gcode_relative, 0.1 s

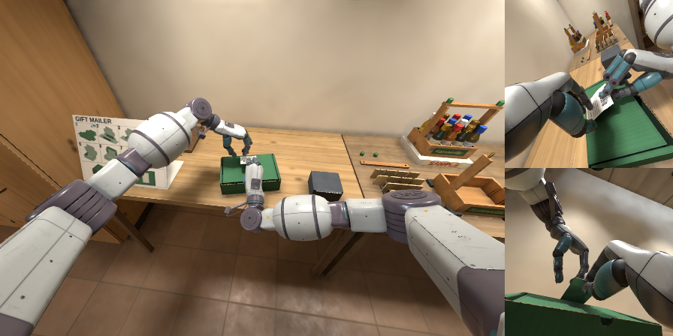R 772 -57 908, 97 0 -26, 26 -23 94, 0, tips 22 47 153, 25 62 154, 8 56 78. L 829 -16 915, 3 -12 -99, -11 99 -12, 25, tips 21 -35 154, 30 -80 154, 6 -80 154. Base. Head -6 45. Camera 192 -9 1456, 70 -7 -71, -10 -99 0

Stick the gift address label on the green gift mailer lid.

T1 G91 G1 X0.9 Y-0.2 Z-5.1
T2 G91 G1 X-0.7 Y-11.7 Z-9.0 A1.7 B0.1 C-1.5 S24.2
